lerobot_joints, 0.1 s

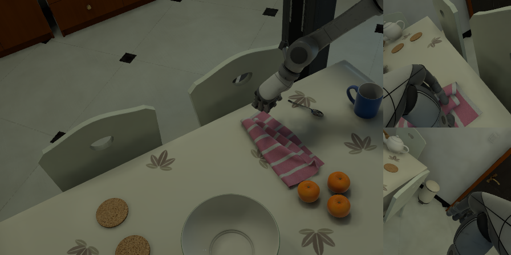R joints 111 31 -69 90 -103 93 -98, 552 103 401, 0 0 -100, 100 0 0, 104, tips 9 -10 133, 25 112 135, 7 113 135, -11 113 131. L joints -28 104 -13 125 46 -22 63, 432 499 70, -11 -14 -98, -99 0 11, 9, tips 17 -33 122, 18 -68 124, 7 -47 80, -11 -44 71. Torso joints 666. Camera 956 1273 1057, -20 -63 -75, -89 45 -13
{"right_j1.pos": 111.1, "right_j2.pos": 31.1, "right_j3.pos": -69.1, "right_j4.pos": 90.4, "right_j5.pos": -102.8, "right_j6.pos": 93.1, "right_j7.pos": -97.7, "right_grip.pos": 100, "right_thumb_x.pos": 8.8, "right_thumb_y.pos": -9.9, "right_thumb_z.pos": 133.1, "right_index_x.pos": 24.9, "right_index_y.pos": 112.2, "right_index_z.pos": 134.9, "right_middle_x.pos": 6.5, "right_middle_y.pos": 112.7, "right_middle_z.pos": 135.3, "right_ring_x.pos": -11.4, "right_ring_y.pos": 113.1, "right_ring_z.pos": 131.4, "left_j1.pos": -27.7, "left_j2.pos": 103.6, "left_j3.pos": -13.5, "left_j4.pos": 125.4, "left_j5.pos": 45.7, "left_j6.pos": -22.0, "left_j7.pos": 62.8, "left_grip.pos": 9, "left_thumb_x.pos": 16.7, "left_thumb_y.pos": -32.5, "left_thumb_z.pos": 122.0, "left_index_x.pos": 18.2, "left_index_y.pos": -68.4, "left_index_z.pos": 123.8, "left_middle_x.pos": 7.0, "left_middle_y.pos": -46.8, "left_middle_z.pos": 80.1, "left_ring_x.pos": -10.7, "left_ring_y.pos": -43.5, "left_ring_z.pos": 71.1, "t1.pos": 666.3}

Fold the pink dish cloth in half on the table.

{"right_j1.pos": 111.2, "right_j2.pos": 31.1, "right_j3.pos": -69.1, "right_j4.pos": 90.4, "right_j5.pos": -102.7, "right_j6.pos": 93.1, "right_j7.pos": -97.7, "right_grip.pos": 100, "right_thumb_x.pos": 8.8, "right_thumb_y.pos": -9.9, "right_thumb_z.pos": 133.1, "right_index_x.pos": 24.9, "right_index_y.pos": 112.2, "right_index_z.pos": 134.9, "right_middle_x.pos": 6.5, "right_middle_y.pos": 112.7, "right_middle_z.pos": 135.4, "right_ring_x.pos": -11.4, "right_ring_y.pos": 113.0, "right_ring_z.pos": 131.4, "left_j1.pos": -24.4, "left_j2.pos": 98.7, "left_j3.pos": -15.3, "left_j4.pos": 125.7, "left_j5.pos": 31.8, "left_j6.pos": -29.1, "left_j7.pos": 72.7, "left_grip.pos": 9, "left_thumb_x.pos": 16.4, "left_thumb_y.pos": -31.7, "left_thumb_z.pos": 122.1, "left_index_x.pos": 18.2, "left_index_y.pos": -68.2, "left_index_z.pos": 123.8, "left_middle_x.pos": 6.2, "left_middle_y.pos": -47.1, "left_middle_z.pos": 80.7, "left_ring_x.pos": -10.7, "left_ring_y.pos": -43.8, "left_ring_z.pos": 71.8, "t1.pos": 665.8}
